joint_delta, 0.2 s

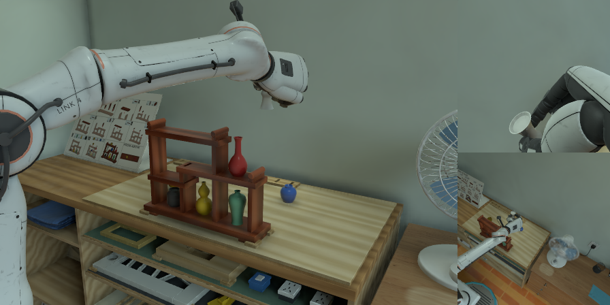R joints 17 0 83 30 39 22, 751 -55 359, 64 64 -42, 71 -71 0, 6, tips 21 47 176, 22 86 178, 10 63 89, -14 61 79, -31 59 72. Torso joints 256. Base. Camera -153 -505 475, 82 51 -28, 53 -85 0

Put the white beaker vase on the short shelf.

R443437554358448684494t501511497i501490497m500499501r500500500l501500500 B500500500
